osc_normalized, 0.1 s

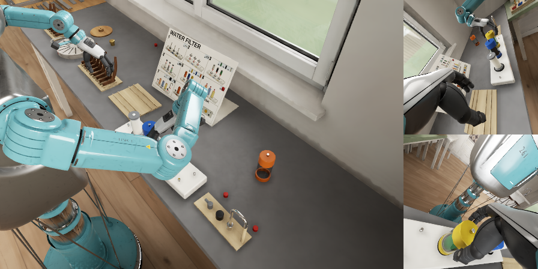R 408 -184 152, -1 0 -100, -87 49 1, 77, tips 15 1 124, 24 93 125, 6 93 125. L 422 252 234, 0 0 -100, -58 82 0, 62, tips 15 -8 125, 24 -85 126, 6 -85 126. Base. Camera 2 -773 948, 48 49 -73, 71 -70 0

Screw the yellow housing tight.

[0.000, 0.000, 0.000, 0.000, 0.000, 0.000, -0.42, 0.000, 0.031, 0.000, 0.000, -0.028, 0.000, 0.000, -0.027, 0.000, 0.000, 0.000, 0.000, 0.000, 0.000, 0.000, -0.30, 0.000, 0.000, 0.000, 0.000, 0.000, 0.000, 0.000, 0.000, 0.000, 0.000, 0.000, 0.000]
